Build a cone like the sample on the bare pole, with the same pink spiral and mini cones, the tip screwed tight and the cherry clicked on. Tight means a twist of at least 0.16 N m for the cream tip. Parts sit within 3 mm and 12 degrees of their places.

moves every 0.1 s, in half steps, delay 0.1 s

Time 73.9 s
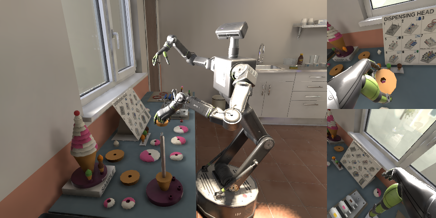C520 R494551656504598483402500480096t515488623i521606624m504606625r487607622l472604602e565550705 L494625530487590541595500531053t515500625i515408626m506455563r490457556l478459551e583599473

L524450403500468500500
L525450404500468500500
L524450406500470500500
L524450406500470500500e535454464
L525448404500468500500
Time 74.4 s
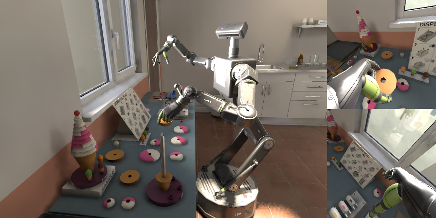C520 R494551656504598483402500480096t515488623i521606624m504606625r487607622l472604602e565550705 L501610501474590534580500560053t515500625i515408626m506455563r490457556l478459551e596587459

L524446406500468500500
L524448406502470499500
L522450404500470500500
L521450405500470500500
L521450405499468498500
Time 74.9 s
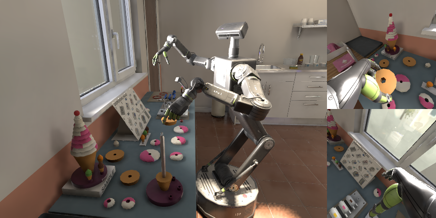C520 R494551656504598483402500480096t515488623i521606624m504606625r487607622l472604602e565550705 L505598477466590527561500579053t515500625i515408626m506455563r490457556l478459551e604578453

L520450404500468500500
L520452404500470500500
L517456404500470500500
L515458402500468500500
L511462400500468500500
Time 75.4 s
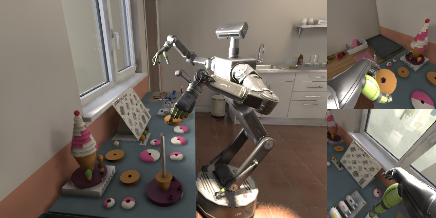C520 R494551656504598483402500480096t515488623i521606624m504606625r487607622l472604602e565550705 L510585446459590515532499595053t515500625i515408626m506455563r490457556l478459551e609569450

L509464400499468498500
L504472401499470498500e474494503
L501478403498474501500e473496504
L497486417498482501500
L494494435498490501500
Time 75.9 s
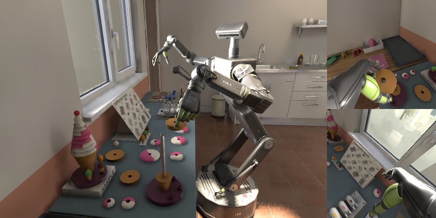C520 R494551656504598483402500480096t515488623i521606624m504606625r487607622l472604602e565550705 L510578421457590505509499600053t515500625i515408626m506455563r490457556l478459551e603568451

L491498458497494500500
L494502479
L496500493
L500498497
hold
